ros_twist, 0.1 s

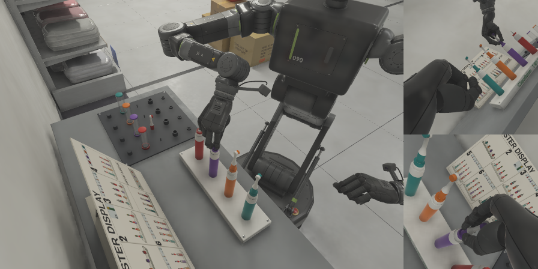R 471 -102 178, 3 0 -100, 99 15 3, 4, tips 15 37 124, 24 55 126, 6 58 125, -10 43 56, -22 42 51. L 387 250 117, 55 -57 -61, -25 58 -77, 0, tips 35 -65 102, 21 -42 64, 6 -40 64, -10 -38 59, -22 -37 55. Base. Camera 916 159 741, -57 -40 -72, -59 80 2

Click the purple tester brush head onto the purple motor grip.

right_twist: {linear: {x: -0.003, y: -0.004, z: 0.013}, angular: {x: 0.00, y: 0.00, z: 0.00}}
right_gripper: {position: 0.000}
right_thumb: {thumb_x: -0.011, thumb_y: -0.010, thumb_z: 0.007}
right_index: {index_x: 0.003, index_y: 0.010, index_z: 0.004}
right_middle: {middle_x: 0.000, middle_y: 0.000, middle_z: 0.000}
right_ring: {ring_x: 0.000, ring_y: 0.000, ring_z: 0.000}
right_little: {little_x: 0.000, little_y: 0.000, little_z: 0.000}
left_twist: {linear: {x: 0.000, y: 0.000, z: 0.000}, angular: {x: 0.00, y: 0.00, z: 0.00}}
left_gripper: {position: 0.000}
left_thumb: {thumb_x: 0.000, thumb_y: 0.000, thumb_z: 0.000}
left_index: {index_x: 0.000, index_y: 0.000, index_z: 0.000}
left_middle: {middle_x: 0.000, middle_y: 0.000, middle_z: 0.000}
left_ring: {ring_x: 0.000, ring_y: 0.000, ring_z: 0.000}
left_little: {little_x: 0.000, little_y: 0.000, little_z: 0.000}
cmd_vel: {linear: {x: 0.000, y: 0.000}, angular: {z: 0.00}}
